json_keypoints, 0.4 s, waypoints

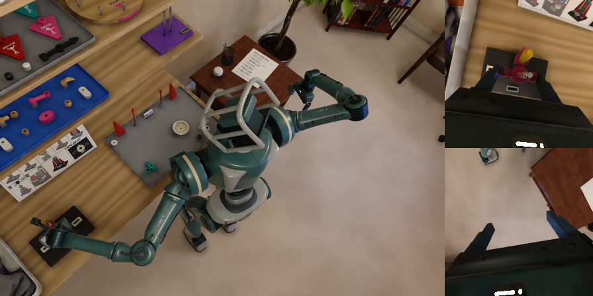R 169 -518 226, 0 0 -100, 98 -17 0, 110. L 194 735 144, 49 13 -86, 26 -97 0, 76. Base. Camera -331 508 1553, 31 -36 -88, -54 -83 15
{"right": {"points": [168.6, -518.0, 345.8, 104.8, -506.6, 225.6, 232.9, -529.1, 225.9]}, "left": {"points": [135.7, 719.8, 248.1, 206.5, 689.0, 144.5, 181.8, 781.5, 144.4]}, "base": [0.0, 0.0, 0.000]}

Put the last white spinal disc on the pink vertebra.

{"right": {"points": [168.6, -517.6, 346.1, 104.9, -506.3, 225.9, 232.9, -528.7, 226.3]}, "left": {"points": [133.9, 720.3, 248.9, 205.5, 683.6, 145.0, 178.0, 787.0, 144.7]}, "base": [-0.1, 0.1, 0.000]}
